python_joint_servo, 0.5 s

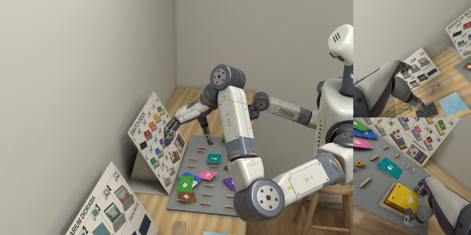R joints -17 42 25 115 50 -72 2, 424 -449 46, -2 5 -100, 100 -1 -2, 33, tips 15 14 111, 15 79 110, 7 45 62, -10 42 56, -22 42 51. L joints 81 45 -36 111 65 -115 46, 519 247 413, 0 0 -100, -100 0 0, 96, tips 15 12 123, 21 -106 124, 4 -106 125, -13 -107 122, -28 -104 102. Torso joints 697. Base. Camera 329 1364 1015, 18 -89 -42, -98 -19 -2
right.servo_j([-0.299, 0.740, 0.433, 2.015, 0.866, -1.260, 0.041])
right.gripper.move(0.033)
right.move_thumb(0.015, 0.014, 0.111)
right.move_index(0.015, 0.079, 0.110)
right.move_middle(0.007, 0.045, 0.062)
right.move_ring(-0.010, 0.042, 0.056)
right.move_little(-0.022, 0.042, 0.051)
left.servo_j([1.414, 0.792, -0.632, 1.944, 1.141, -2.008, 0.794])
left.gripper.move(0.096)
left.move_thumb(0.015, 0.012, 0.123)
left.move_index(0.021, -0.106, 0.124)
left.move_middle(0.004, -0.106, 0.125)
left.move_ring(-0.013, -0.107, 0.122)
left.move_little(-0.028, -0.104, 0.102)
torso.move(0.697)
base.move(0.000, 0.000, 0.000)

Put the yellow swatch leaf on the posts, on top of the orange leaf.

right.servo_j([-0.300, 0.737, 0.430, 2.008, 0.864, -1.252, 0.035])
right.gripper.move(0.018)
right.move_thumb(0.015, 0.019, 0.110)
right.move_index(0.016, 0.073, 0.109)
right.move_ring(-0.010, 0.042, 0.057)
right.move_little(-0.021, 0.042, 0.052)
